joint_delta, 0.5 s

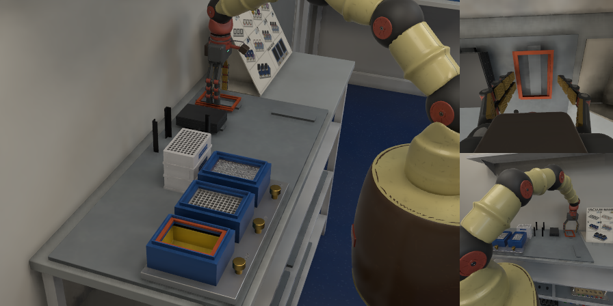R joints 45 54 16 49 0 60 -31, 595 -557 910, 0 0 -100, -24 -97 0, 99. Torso joints 262. Base. Camera 443 1133 1752, 5 -84 -53, -100 -8 3

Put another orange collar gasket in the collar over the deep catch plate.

R499496502504500498501500 B500500500
